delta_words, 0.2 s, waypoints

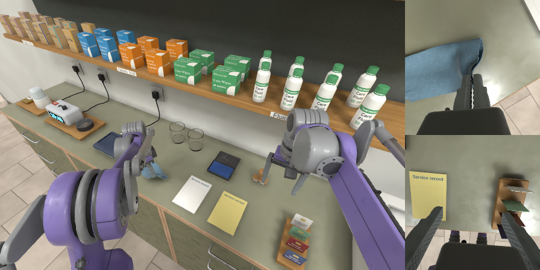R 234 515 348, 0 100 0, 87 0 -50, 80. L -210 674 510, 9 100 1, 51 -3 -86, 2. Camera 726, 0 67 75, 100 0 0

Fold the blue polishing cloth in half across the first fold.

R right 0 L left 27 up 19 away 23 tipnear 4 ccw 16 tipright 6 close 1
